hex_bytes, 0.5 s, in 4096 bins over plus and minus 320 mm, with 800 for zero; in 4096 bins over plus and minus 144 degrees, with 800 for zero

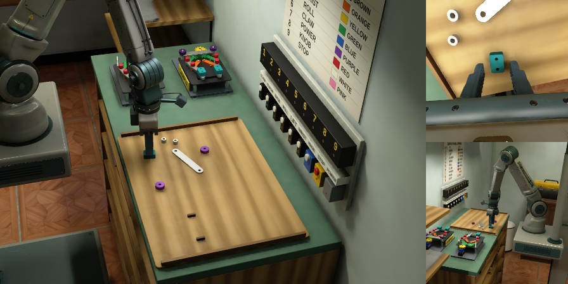R -136 992 1289, 0 100 0, 12 0 -99, 37. Base. Camera 1038, 2 60 80, 100 -3 0

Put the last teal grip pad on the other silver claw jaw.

7FE80283E8007FF803A91800800800
